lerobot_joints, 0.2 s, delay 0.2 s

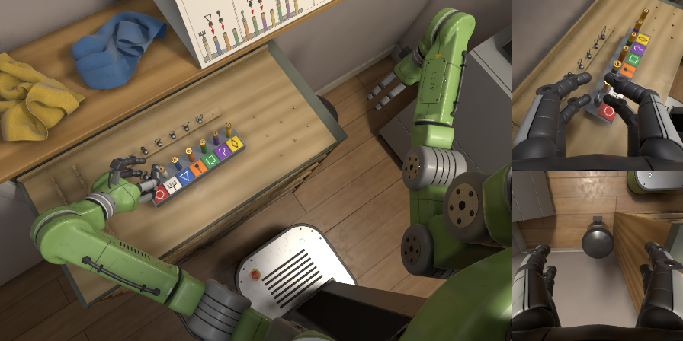R joints 42 -21 96 35 124 143 -8, 389 -470 75, 0 0 -100, 0 100 0, 126, tips 18 -74 147, 18 74 147, -18 74 147, -18 -74 147. L joints 28 -17 84 48 98 -135 69, 532 237 141, 35 -61 -71, -87 -50 0, 17, tips 18 17 147, 18 -17 147, -18 -17 147, -18 17 147. Torso joints 652. Base. Camera 252 188 894, 18 -21 -96, -56 -82 8
{"right_j1.pos": 41.6, "right_j2.pos": -20.6, "right_j3.pos": 96.3, "right_j4.pos": 34.9, "right_j5.pos": 123.5, "right_j6.pos": 143.3, "right_j7.pos": -8.0, "right_grip.pos": 100, "right_thumb_x.pos": 18.4, "right_thumb_y.pos": -73.8, "right_thumb_z.pos": 146.7, "right_index_x.pos": 18.4, "right_index_y.pos": 73.7, "right_index_z.pos": 146.7, "right_middle_x.pos": -18.4, "right_middle_y.pos": 73.7, "right_middle_z.pos": 146.7, "right_ring_x.pos": -18.4, "right_ring_y.pos": -73.7, "right_ring_z.pos": 146.7, "left_j1.pos": 28.2, "left_j2.pos": -17.5, "left_j3.pos": 84.3, "left_j4.pos": 47.9, "left_j5.pos": 97.6, "left_j6.pos": -134.7, "left_j7.pos": 69.1, "left_grip.pos": 14, "left_thumb_x.pos": 18.4, "left_thumb_y.pos": 16.7, "left_thumb_z.pos": 146.8, "left_index_x.pos": 18.4, "left_index_y.pos": -16.7, "left_index_z.pos": 146.5, "left_middle_x.pos": -18.4, "left_middle_y.pos": -17.5, "left_middle_z.pos": 146.8, "left_ring_x.pos": -18.4, "left_ring_y.pos": 16.9, "left_ring_z.pos": 146.9, "t1.pos": 652.1, "forward.pos": 0.0, "left.pos": 0.0, "turn_left.pos": 0.0}

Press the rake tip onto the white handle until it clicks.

{"right_j1.pos": 41.6, "right_j2.pos": -20.7, "right_j3.pos": 96.3, "right_j4.pos": 34.9, "right_j5.pos": 123.5, "right_j6.pos": 143.3, "right_j7.pos": -8.0, "right_grip.pos": 100, "right_thumb_x.pos": 18.4, "right_thumb_y.pos": -73.8, "right_thumb_z.pos": 146.7, "right_index_x.pos": 18.4, "right_index_y.pos": 73.6, "right_index_z.pos": 146.7, "right_middle_x.pos": -18.4, "right_middle_y.pos": 73.6, "right_middle_z.pos": 146.7, "right_ring_x.pos": -18.4, "right_ring_y.pos": -73.6, "right_ring_z.pos": 146.7, "left_j1.pos": 30.8, "left_j2.pos": -17.6, "left_j3.pos": 86.9, "left_j4.pos": 46.3, "left_j5.pos": 100.7, "left_j6.pos": -136.8, "left_j7.pos": 70.8, "left_grip.pos": 14, "left_thumb_x.pos": 18.4, "left_thumb_y.pos": 16.6, "left_thumb_z.pos": 146.8, "left_index_x.pos": 18.4, "left_index_y.pos": -17.2, "left_index_z.pos": 146.5, "left_middle_x.pos": -18.4, "left_middle_y.pos": -16.9, "left_middle_z.pos": 146.8, "left_ring_x.pos": -18.4, "left_ring_y.pos": 17.1, "left_ring_z.pos": 147.0, "t1.pos": 652.1, "forward.pos": 0.0, "left.pos": 0.0, "turn_left.pos": 0.0}
